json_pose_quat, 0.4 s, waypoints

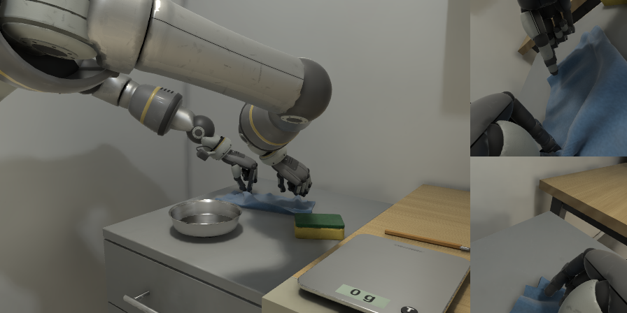R 785 -140 756, 38 29 -88, 39 -91 -14, 23, tips 13 14 104, 12 64 105, 6 37 62, -8 34 56, -18 33 50. L 770 -13 736, 16 -7 -98, -57 81 -15, 0, tips 10 -32 105, 14 -42 105, 5 -38 53, -8 -36 47, -18 -35 43. Camera -64 -654 1046, 76 62 -20, 63 -77 0
{"right": {"position": [0.785, -0.140, 0.756], "rotation": [0.113, -0.952, -0.179, -0.220], "gripper": 0.023, "thumb": [0.013, 0.014, 0.104], "index": [0.012, 0.064, 0.105], "middle": [0.006, 0.037, 0.062], "ring": [-0.008, 0.034, 0.056], "little": [-0.018, 0.033, 0.050]}, "left": {"position": [0.770, -0.013, 0.736], "rotation": [0.065, -0.306, 0.948, -0.058], "gripper": 0.000, "thumb": [0.010, -0.032, 0.105], "index": [0.014, -0.042, 0.105], "middle": [0.005, -0.038, 0.053], "ring": [-0.008, -0.036, 0.047], "little": [-0.018, -0.035, 0.043]}}

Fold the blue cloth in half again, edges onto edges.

{"right": {"position": [0.788, -0.140, 0.733], "rotation": [0.114, -0.952, -0.180, -0.221], "little": [-0.017, 0.033, 0.050]}, "left": {"position": [0.770, -0.014, 0.732], "rotation": [0.057, -0.305, 0.950, -0.039], "thumb": [0.013, -0.048, 0.100], "index": [0.016, -0.029, 0.099], "middle": [0.006, -0.037, 0.053], "ring": [-0.008, -0.035, 0.048]}}
